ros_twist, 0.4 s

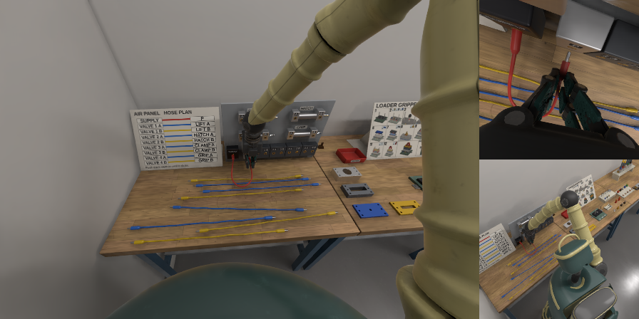R 681 13 83, 11 2 -99, 17 -99 -1, 12. Head 6 43. Camera 133 8 609, 73 7 -68, 10 -100 0

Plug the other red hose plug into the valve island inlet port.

twist: {linear: {x: 0.004, y: -0.001, z: 0.002}, angular: {x: 0.00, y: 0.00, z: 0.00}}
gripper: {position: 0.000}
head: {pan: 0.00, tilt: 0.00}
